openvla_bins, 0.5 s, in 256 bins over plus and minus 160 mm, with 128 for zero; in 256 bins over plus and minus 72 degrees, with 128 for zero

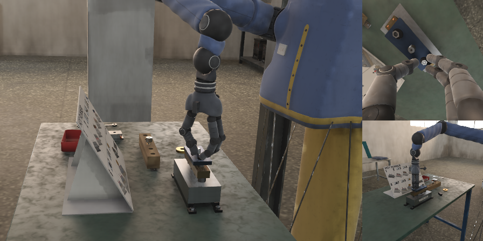R 56 86 1289, -5 96 28, 83 20 -52, 16, tips 0 -20 176, 15 19 178, -15 18 178. Base. Camera 604, 5 -96 -29

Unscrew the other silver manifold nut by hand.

129 128 129 123 215 154 27 128 128 128 128 128 128 128 128 128 128 128 128
